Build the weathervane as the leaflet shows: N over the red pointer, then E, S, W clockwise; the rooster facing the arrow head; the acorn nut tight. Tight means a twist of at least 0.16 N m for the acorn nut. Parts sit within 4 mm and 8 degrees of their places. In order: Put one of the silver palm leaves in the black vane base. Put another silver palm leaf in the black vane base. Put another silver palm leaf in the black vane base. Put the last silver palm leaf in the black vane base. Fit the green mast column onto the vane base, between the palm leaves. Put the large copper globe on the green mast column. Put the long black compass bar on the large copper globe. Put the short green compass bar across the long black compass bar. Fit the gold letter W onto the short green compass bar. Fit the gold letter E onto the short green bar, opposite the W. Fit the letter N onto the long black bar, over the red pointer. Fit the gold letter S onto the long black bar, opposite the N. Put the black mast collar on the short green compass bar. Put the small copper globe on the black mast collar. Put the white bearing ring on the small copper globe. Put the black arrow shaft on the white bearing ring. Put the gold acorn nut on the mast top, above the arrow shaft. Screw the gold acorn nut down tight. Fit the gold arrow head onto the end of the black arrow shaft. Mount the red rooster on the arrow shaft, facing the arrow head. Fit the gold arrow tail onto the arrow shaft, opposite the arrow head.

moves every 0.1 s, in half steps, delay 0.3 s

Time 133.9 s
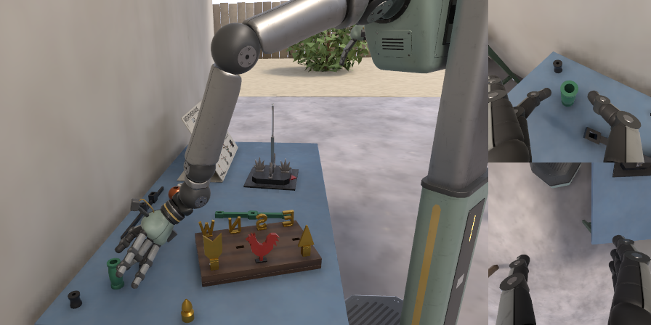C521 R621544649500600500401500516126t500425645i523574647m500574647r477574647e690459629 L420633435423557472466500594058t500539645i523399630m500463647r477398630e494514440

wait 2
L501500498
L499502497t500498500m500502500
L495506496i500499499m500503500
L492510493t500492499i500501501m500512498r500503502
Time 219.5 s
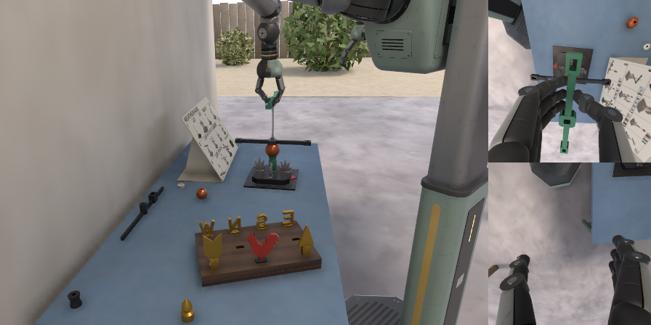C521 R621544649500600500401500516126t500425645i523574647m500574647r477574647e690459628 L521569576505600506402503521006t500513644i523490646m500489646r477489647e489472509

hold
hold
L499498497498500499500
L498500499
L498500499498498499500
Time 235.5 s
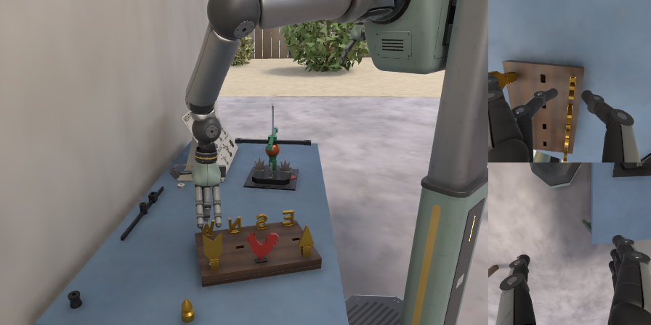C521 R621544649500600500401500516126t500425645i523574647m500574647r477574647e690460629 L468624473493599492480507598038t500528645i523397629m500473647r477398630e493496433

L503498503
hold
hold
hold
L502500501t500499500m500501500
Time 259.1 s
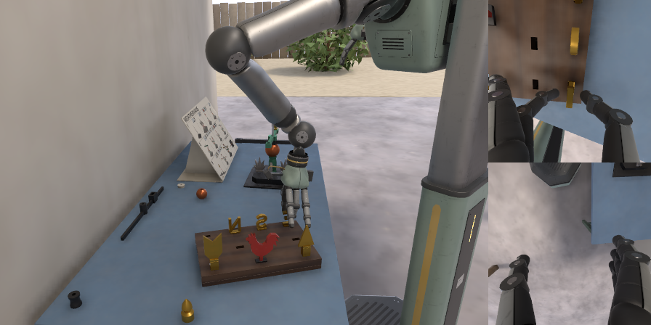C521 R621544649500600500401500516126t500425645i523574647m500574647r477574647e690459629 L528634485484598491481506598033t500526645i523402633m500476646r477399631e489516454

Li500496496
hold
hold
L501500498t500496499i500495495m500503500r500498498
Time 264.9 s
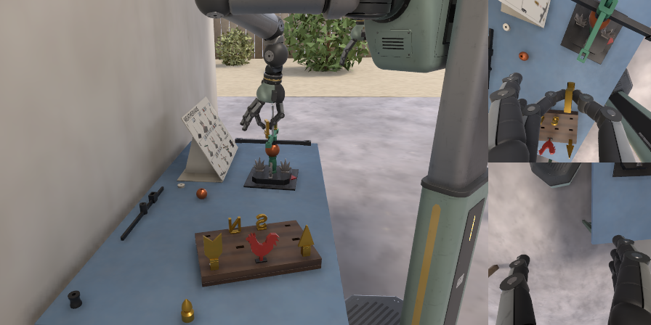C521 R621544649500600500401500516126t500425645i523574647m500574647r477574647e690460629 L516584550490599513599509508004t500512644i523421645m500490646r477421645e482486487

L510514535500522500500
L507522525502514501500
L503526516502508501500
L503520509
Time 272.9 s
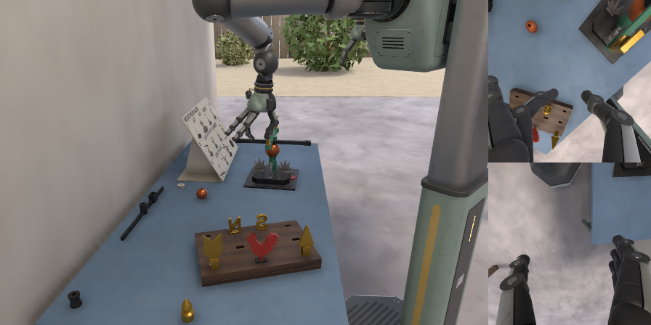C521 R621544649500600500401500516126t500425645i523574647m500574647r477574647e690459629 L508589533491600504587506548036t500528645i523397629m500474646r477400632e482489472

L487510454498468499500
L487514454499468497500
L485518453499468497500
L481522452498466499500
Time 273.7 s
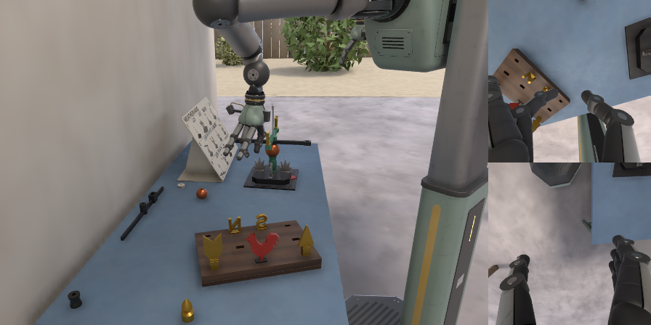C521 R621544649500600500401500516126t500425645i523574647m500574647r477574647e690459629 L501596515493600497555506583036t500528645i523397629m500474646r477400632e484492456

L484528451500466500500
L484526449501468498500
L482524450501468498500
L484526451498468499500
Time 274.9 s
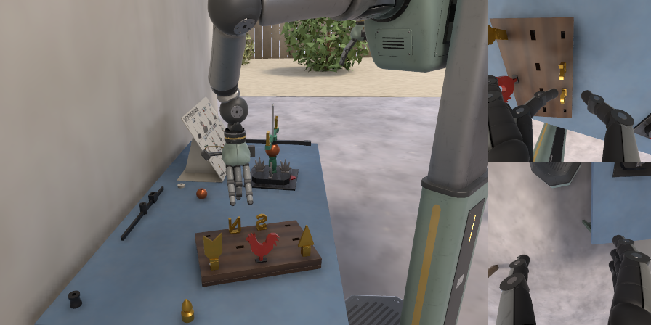C521 R621544649500600500401500516126t500425645i523574647m500574647r477574647e690459629 L489617482501600494483506598036t500528645i523397629m500474646r477400632e494495431

L499518489
hold
L503500499
hold
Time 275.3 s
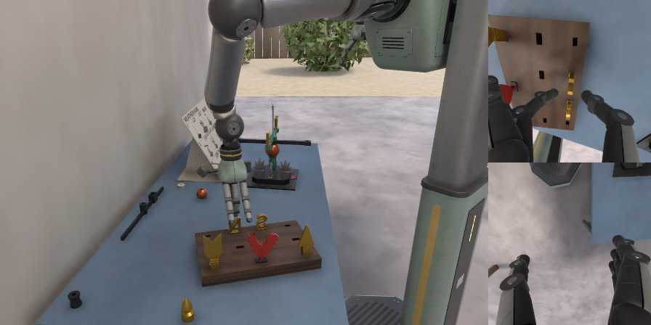C521 R621544649500600500401500517126t500425645i523574647m500574647r477574647e690459629 L487625477501600494480506598036t500528645i523397629m500474646r477400632e494496432

hold
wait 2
L504498501
hold
L502498501
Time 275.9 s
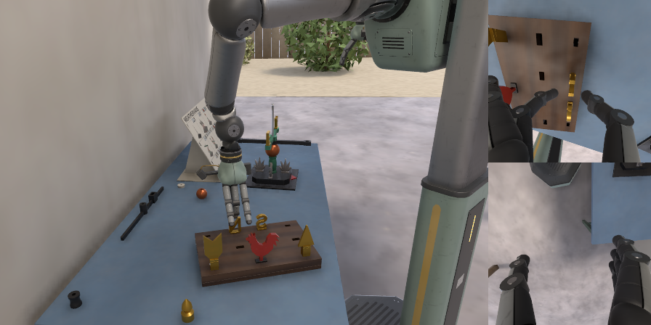C521 R621544649500600500401500516126t500425645i523574647m500574647r477574647e690459629 L487625477501600494481506598036t500528645i523397629m500474646r477400632e494497432

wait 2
Lr500497497
L503502499t500498500i500501501m500503500
L503506499t500495499i500505504m500508498r500499499
L503510499t500499500i500501500m500502500r500497497
L502510501i500499499m500498501
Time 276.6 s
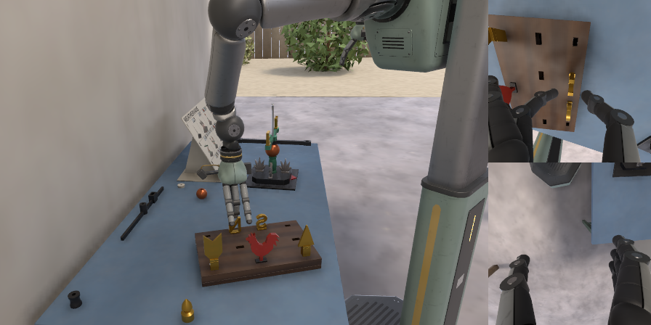C521 R621544649500600500401500516126t500425645i523574647m500574647r477574647e690459629 L488625477501600494481506598036t500528645i523397629m500474646r477401632e494497433

L501510498t500501501
L501510498m500498501
L502510501
L502508501
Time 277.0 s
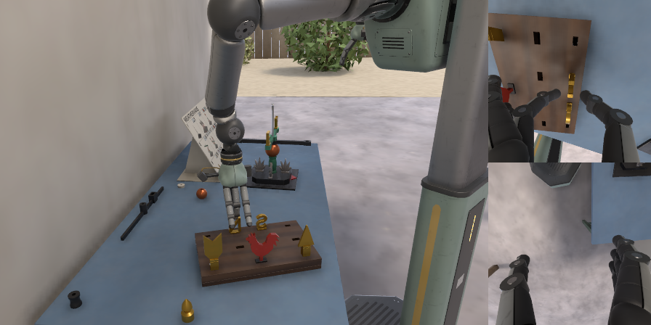C521 R621544649500600500401500516126t500425645i523574647m500574647r477574647e690459629 L488627478501600494481506598032t500526644i523398630m500477646r477402633e493498434

L503510499
L503510499
L502508501
L502508501
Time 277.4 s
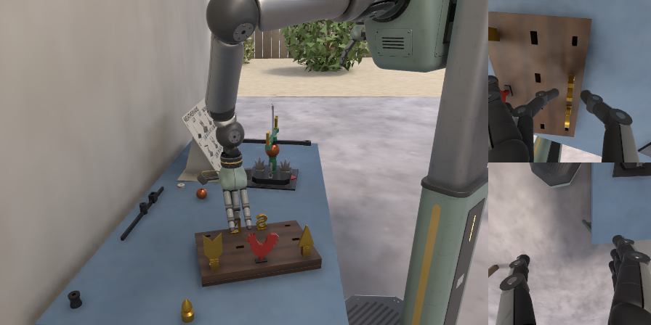C521 R621544649500600500401500516126t500425645i523574647m500574647r477574647e690459629 L488630478501600494481506598034t500527645i523397629m500475647r477402633e492499436

L501510498
L501510498
L503510499t500499500m500501500
L503510499
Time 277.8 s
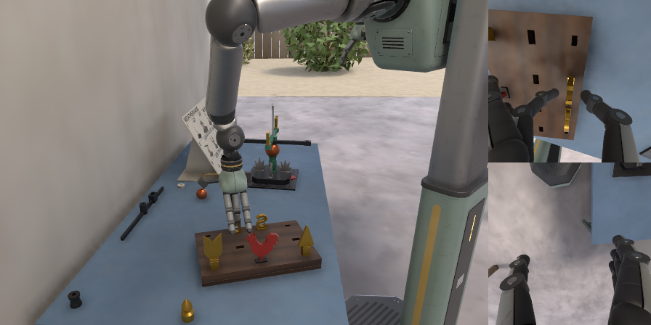C521 R621544649500600500401500516126t500425645i523574647m500574647r477574647e690459629 L488632478501600494481506598034t500527645i523397629m500475647r477402633e492500437

L503510499
L502510501
L502506501
L501502498
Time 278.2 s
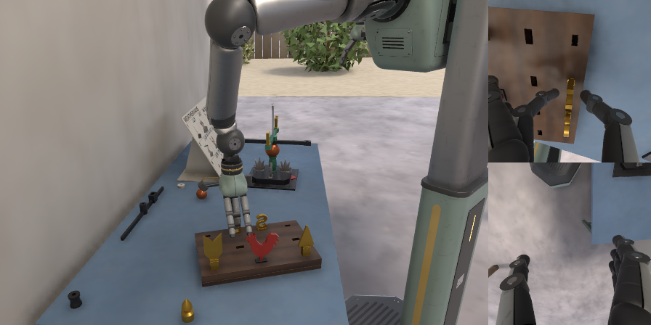C521 R621544649500600500401500516126t500425645i523574647m500574647r477574647e690459629 L488635478501600494480506598032t500526645i523397629m500476647r477402633e491501439

hold
hold
hold
Lt500496500m500503500
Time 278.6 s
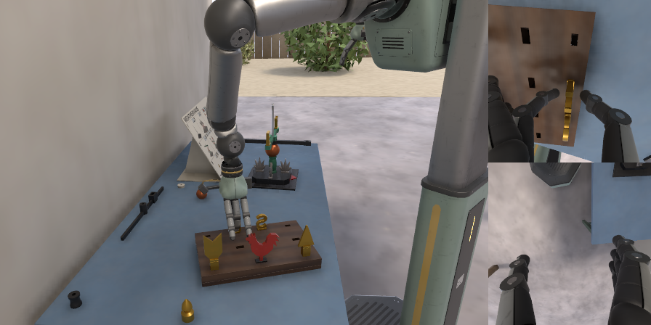C521 R621544649500600500401500516126t500425645i523574647m500574647r477574647e690459629 L488636478501600494481506598032t500526645i523397629m500476647r477402633e491502439

Lt500494500m500505500
Lm500505500
Lt500494500m500505500
Lt500494500m500505500
Lt500495500m500505500
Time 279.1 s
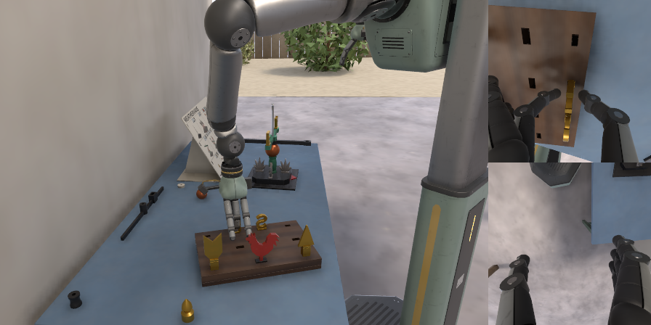C521 R621544649500600500401500516126t500425645i523574647m500574647r477574647e690459629 L488636478501600494481506598024t500521645i523397629m500480647r477402633e491502439

Lt500494500m500505500
Lt500495500m500505500
Lt500495500m500506500
Lt500494500m500506500
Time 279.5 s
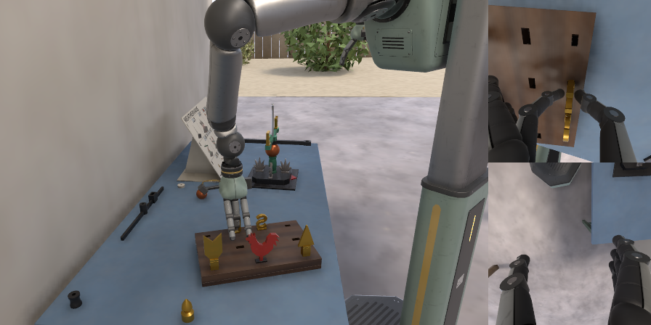C521 R621544649500600500401500516126t500425645i523574647m500574647r477574647e690459629 L488636478501600494481506598012t500516645i523397629m500486647r477402633e491502439

Lt500497499m500505498
Lt500491496i500504504m500514493r500498498
Lt500485492i500506505m500523487r500501501
Lt500483491i500506505m500525486r500504503
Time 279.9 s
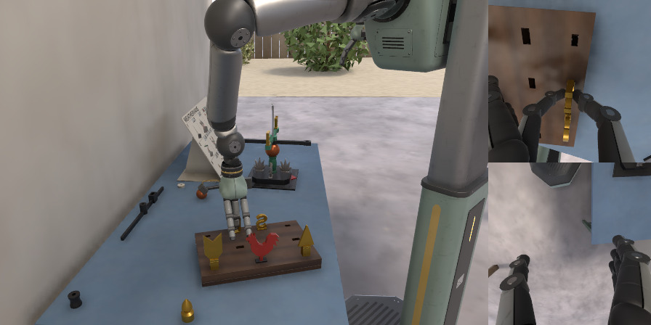C521 R621544649500600500401500516126t500425645i523574647m500574647r477574647e690459629 L488636478501600494481506598006t500512646i523397629m500488648r477402633e491502439

Lt500483491i500506505m500526486r500505504
Li500506505r500505504
Lt500484492i500507505r500505504
hold
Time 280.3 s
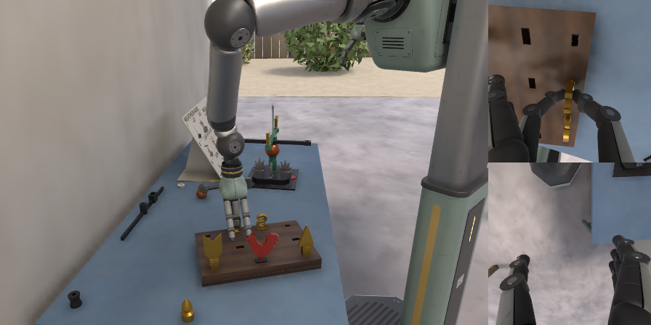C521 R621544649500600500401500516126t500425645i523574647m500574647r477574647e690459629 L488636478501600494481506598004t500511645i523403634m500490646r477406636e491502439

hold
L503492499i500504503
L503484499i500505503
L502472501
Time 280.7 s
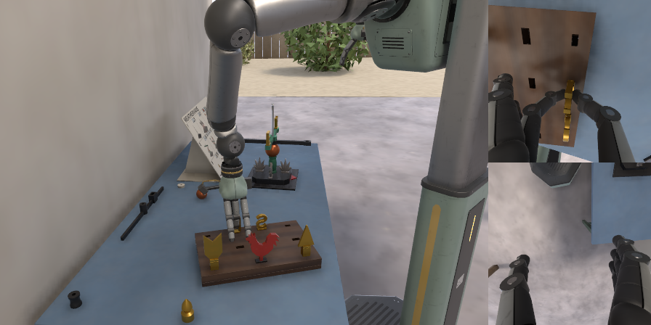C521 R621544649500600500401500516126t500425645i523574647m500574647r477574647e690459629 L488636478501600494481506598004t500511645i523411639m500490646r477412641e491502439

L504462501i500501500
L506448506i500501500
L512438514i500502501
L525438529500502500500i500504502
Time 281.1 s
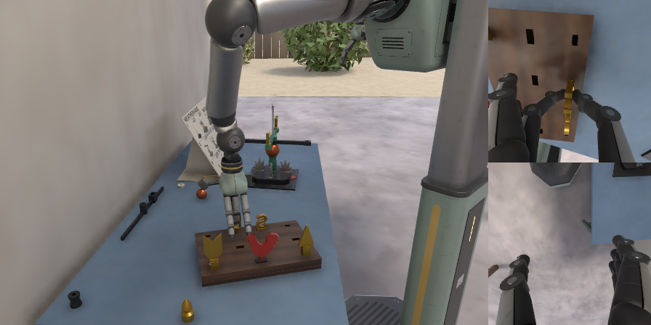C521 R621544649500600500401500516126t500425645i523574647m500574647r477574647e690459629 L488631478501600494481506598004t500511645i523415642m500490646r477412641e492499436

L537444543500506500500
L546450554498506499500
L550454562498506499500i500503501
L554458561500506500500
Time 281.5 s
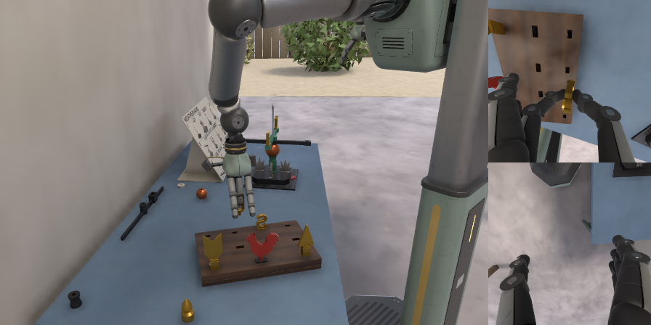C521 R621544649500600500401500517126t500425645i523574647m500574647r477574647e690459629 L493618484501600494482506598004t500511645i523418644m500490646r477413641e494496433

L555458559500508500500e475500553
L553456558500508500500i500502501e472498563
L549456557500506500500
L549458557498506499500
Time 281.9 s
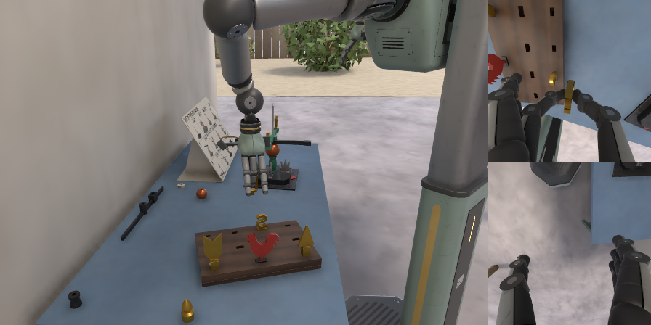C521 R621544649500600500401500516126t500425645i523574647m500574647r477574647e690459629 L504608497501600494487506599004t500511645i523421645m500490646r477413641e489496441

L552458560498508499500
L553464565500508500500
L553470565501508498500e485482608
L555472567499508497500e489466622
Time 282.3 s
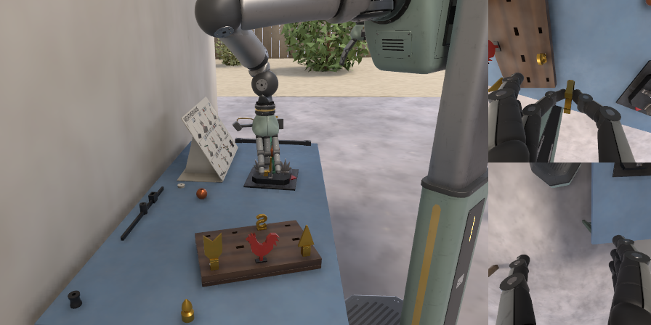C521 R621544649500600500401500516126t500425645i523574647m500574647r477574647e690460629 L515599510500600494493506600004t500511645i523423645m500490646r477413641e484496457

L553474565498508499500e499466623
L558478568500510500500e508476622
L558478568500510500500e518470623
L556476568498508499500e527466615
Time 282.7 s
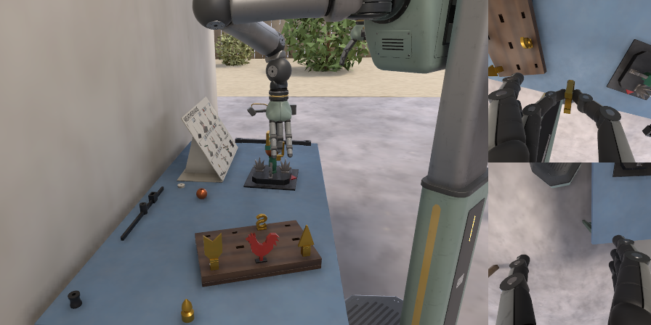C521 R621544649500600500401500516126t500425645i523574647m500574647r477574647e690459629 L526593525500600493499507600004t500511645i523423645m500490646r477413641e482491482

L556478568498508499500e532474606
L556478568499510497500e544466602
L555478567501510498500e546464590
L548482567500508500500
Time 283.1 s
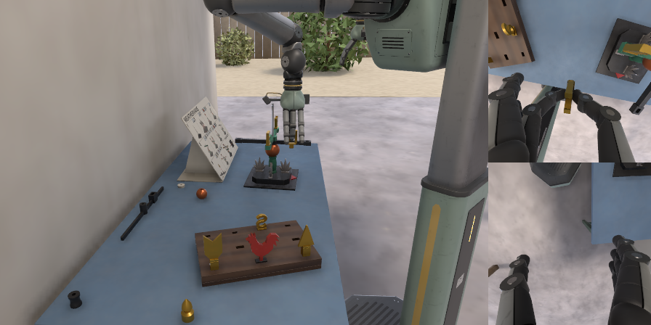C521 R621545649500600500401500516126t500425645i523574647m500574647r477574647e690459629 L539589541499600492505508599004t500511645i523423645m500490646r477413641e487485507

L545488572500508500500
L536496578500508500500
L531504581501508498500
L526512584501508498500
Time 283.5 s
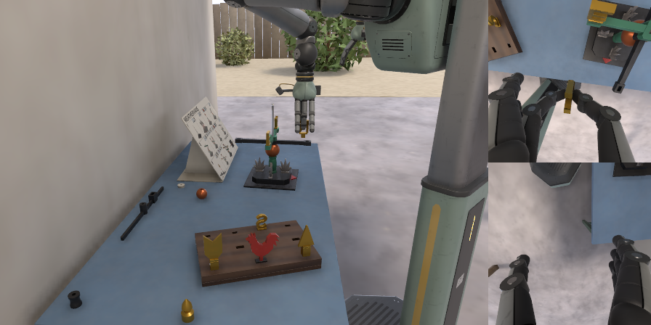C521 R621544649500600500401500516126t500425645i523574647m500574647r477574647e690460629 L550585557499600491512509599004t500511645i523423645m500490646r477413641e497480526

L521520580502506501500
L516524570502504501500
L512526556502504501500
L506532533
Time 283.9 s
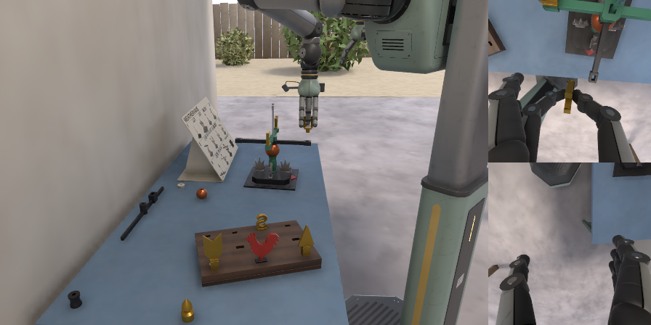C521 R621545649500600500401500516126t500425645i523574647m500574647r477574647e690460629 L556588575499600491518509598004t500511645i523423645m500490646r477413641e508482539

L502536513
L500528500
L499516497
L499506496
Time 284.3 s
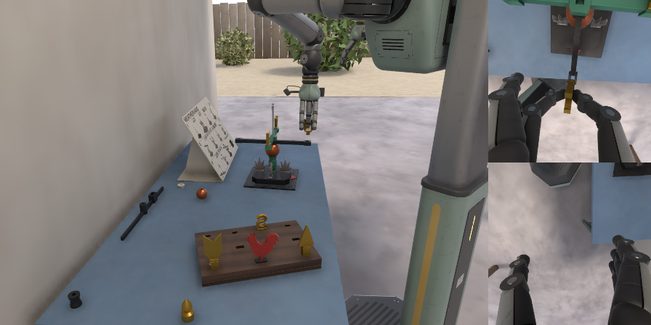C521 R621545649500600500401500517126t500425645i523574647m500574647r477574647e690460629 L557595584498600491520509598004t500511645i523423645m500490646r477413641e514487544

hold
hold
hold
hold
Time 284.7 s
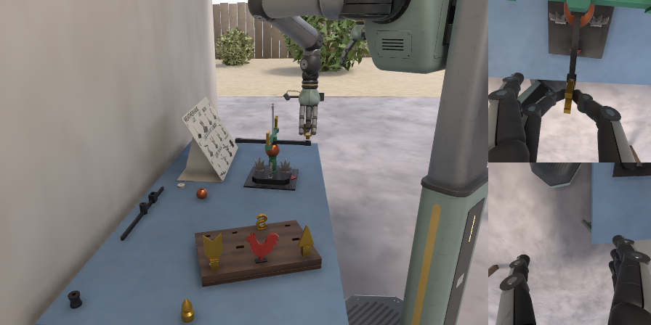C521 R621544649500600500401500516126t500425645i523574647m500574647r477574647e690460629 L557597584498600491520509598004t500511645i523423645m500490646r477413641e514489544

L497498495
hold
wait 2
L501500496
L501502496
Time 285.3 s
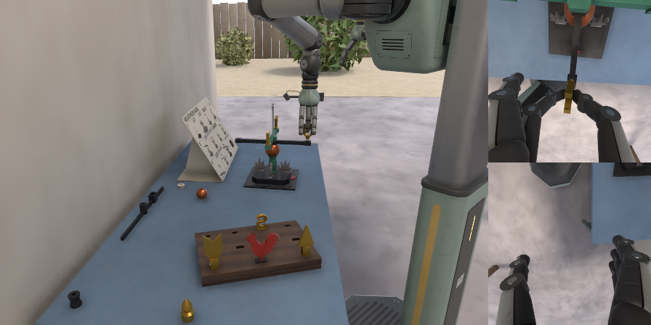C521 R621544649500600500401500516126t500425645i523574647m500574647r477574647e690460629 L557597584498600491519509598004t500511645i523423645m500490646r477413641e514489544

L499504497498502499500
L499504497
L501504498501500498500
L501502498
L499502497
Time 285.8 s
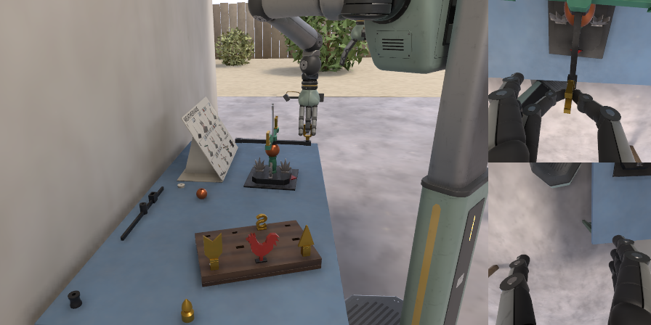C521 R621544649500600500401500516126t500425645i523574647m500574647r477574647e690460629 L557598584498600490520510597004t500511645i523423645m500490646r477413641e514490545

L499502497
L501502498e506496506
L501504498
L499504497
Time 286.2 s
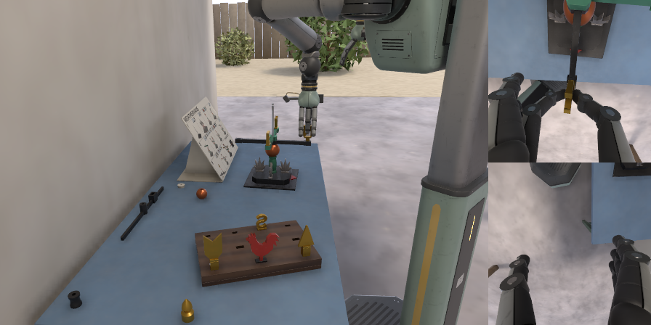C521 R621544649500600500401500516126t500425645i523574647m500574647r477574647e690460629 L557599584499600491520509598004t500511645i523423645m500490646r477413641e514490544

L499506496
L499506496
L501506496
L501506498
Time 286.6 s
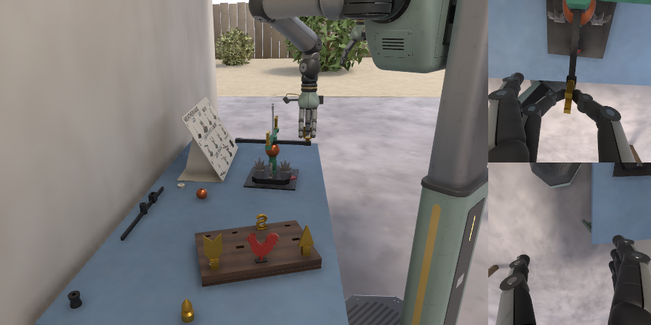C521 R621545649500600500401500517126t500425645i523574647m500574647r477574647e690460629 L557601584499600491520509598004t500511645i523423645m500490646r477413641e515490545

L501504498
L501504496
L501504496
L501504496
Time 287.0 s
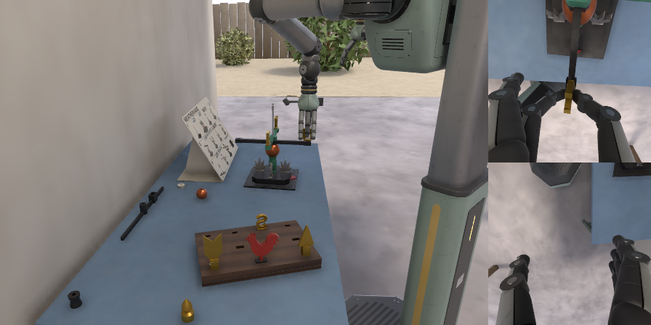C521 R621544649500600500401500516126t500425645i523574647m500574647r477574647e690460629 L557602584499600491520509598004t500511645i523423645m500490646r477413641e515491545

L499504497
L499504497
hold
hold
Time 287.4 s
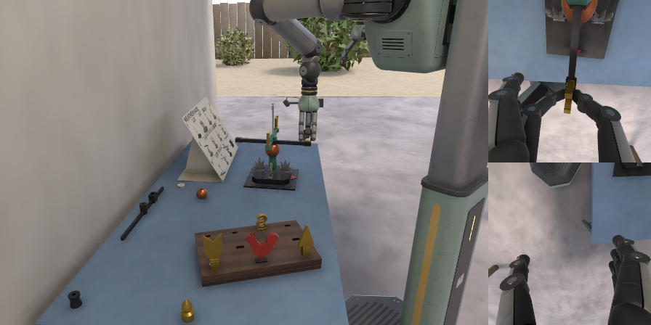C521 R621544649500600500401500516126t500425645i523574647m500574647r477574647e690460629 L557604584499600491520509598004t500511644i523423645m500490646r477413641e515492545

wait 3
Lt500492497m500514494r500499500
Lt500501500m500501500
Lm500499500
hold
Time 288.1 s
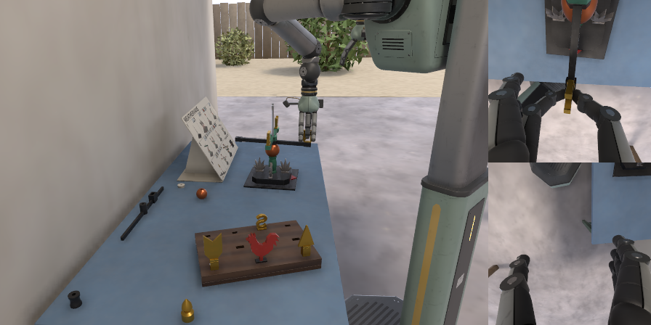C521 R621544649500600500401500516126t500425645i523574647m500574647r477574647e690460629 L557604584499600491520509598004t500511645i523423645m500489647r477412641e515492545

Lt500500499m500500499r500502501
Lt500501500m500500499
Lt500505500i500498499m500496500r500501501
Lt500510500i500487493m500491500r500492495
Lt500512500i500481489m500489500r500488492
Lt500511500i500481488m500491500r500489492
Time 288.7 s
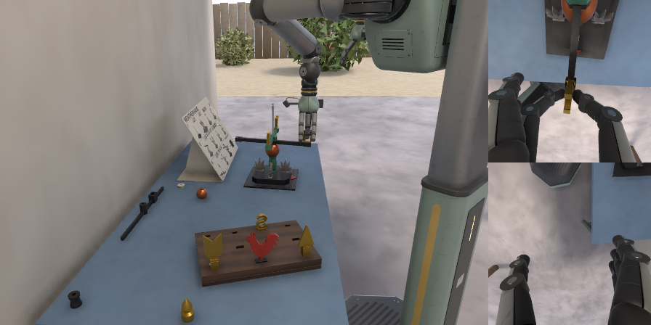C521 R621544649500600500401500516126t500425645i523574647m500574647r477574647e690460629 L557604584499600491520509598009t500513645i523423645m500487646r477414642e515492545

Lt500507500i500487491r500492494
Li500493494r500494494
Li500496497r500496496
Li500497497r500496496
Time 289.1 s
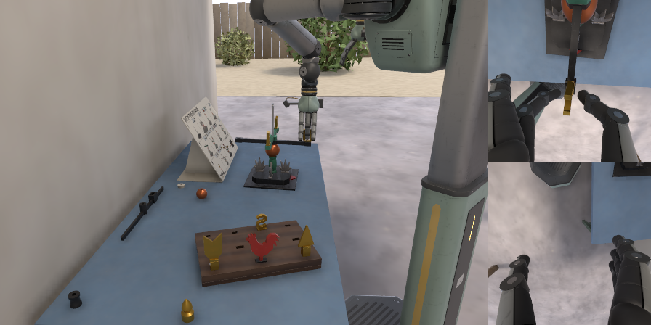C521 R621544649500600500401500516126t500425645i523574647m500574647r477574647e690460629 L557604584499600491520509598031t500525645i523403634m500476647r477403634e515492545

Lr500496496
hold
hold
L501490498
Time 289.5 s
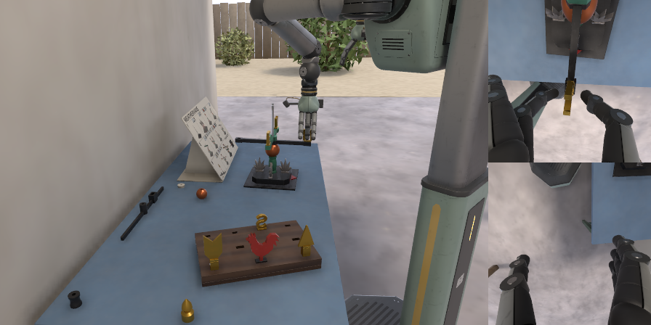C521 R621544649500600500401500516126t500425645i523574647m500574647r477574647e690460629 L557604584499600491520509598035t500527645i523399630m500475647r477402633e515492545

L501480498m500499500r500496496
L499462496502500501500
L499448489504500499500t500501500m500499500
L495438475
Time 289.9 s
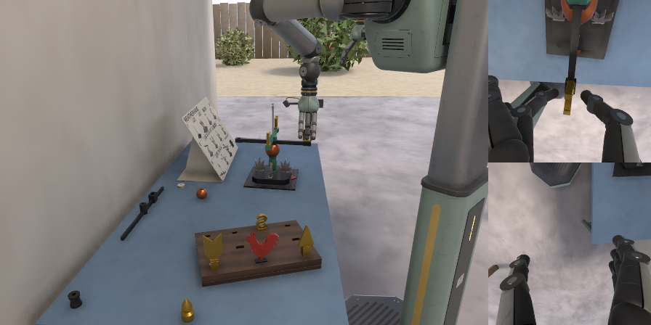C521 R621544649500600500401500516126t500425645i523574647m500574647r477574647e690460629 L557603584499600491520509598035t500527645i523397629m500475647r477402633e515491545

L493438456503496499500r500496496
L489456434502494501500
L484480417499492502500
L481492406499490502500
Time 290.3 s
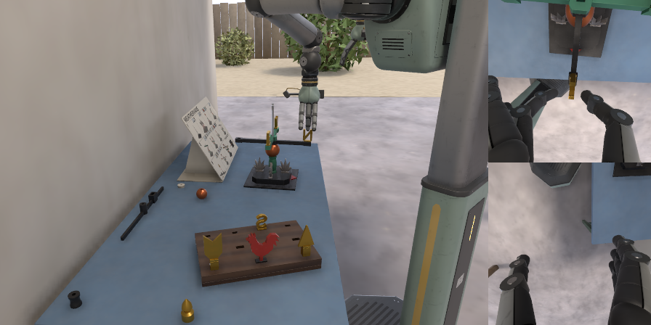C521 R621545649500600500401500516126t500425645i523574647m500574647r477574647e690460629 L557591581499600493520507598036t500528645i523397629m500474647r477402633e509483540

L477498405500490500500r500496496
L470504407500490500500
L463512411498490499500e457504436
L460520419498490499500e461506436
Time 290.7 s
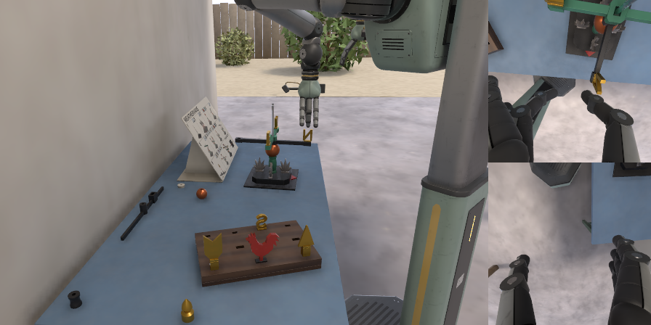C521 R621544649500600500401500516126t500425645i523574647m500574647r477574647e690460629 L553587563499600494513506599036t500528645i523397629m500474647r477403634e499482528

L456524419500490500500r500496497
L453526423500492500500
L452526424500492500500
L452530424500490500500r500496496
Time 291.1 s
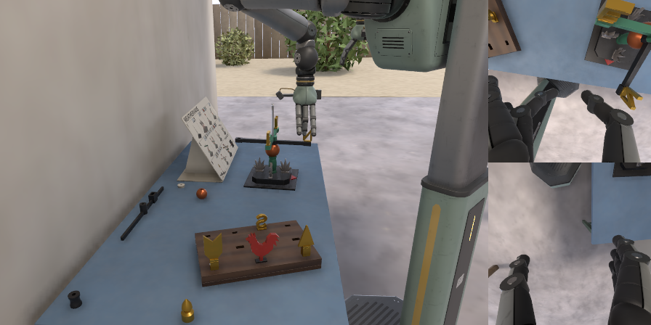C521 R621545649500600500401500516126t500425645i523574647m500574647r477574647e690460629 L545590545500600494505506600036t500528645i523397629m500474647r477403634e490484513

L452530426500490500500
L454530427500490500500r500496497e483530392
L455530423499490502500r500498498e489532388
L455532423499490502500r500497497e498532384
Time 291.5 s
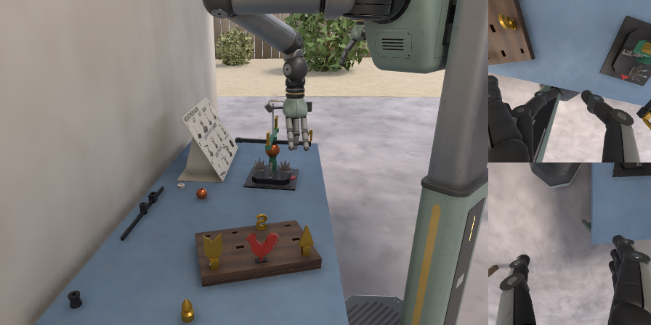C521 R621544649500600500401500516126t500425645i523574647m500574647r477574647e690460629 L534596529500600494498506600036t500528645i523397629m500474647r477400632e483488492

L456534426500492500500e508528381
L459534429500492500500e516524388
L460536425500490500500e524520390
L461536423499490502500
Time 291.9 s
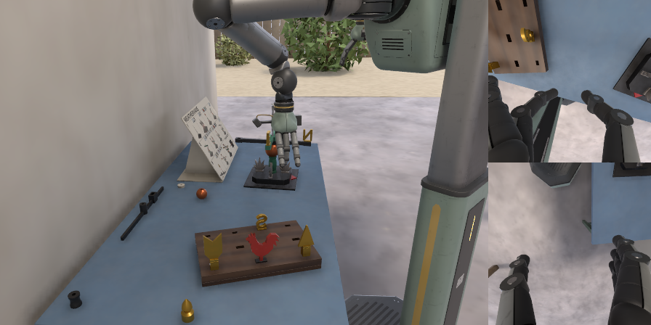C521 R621544649500600500401500516126t500425645i523574647m500574647r477574647e690460629 L524604512501600494491506599036t500528645i523397629m500474647r477398630e482495466

L461534423501492503500
L464536428502492501500
L466542433500494500500
L474544448500496500500
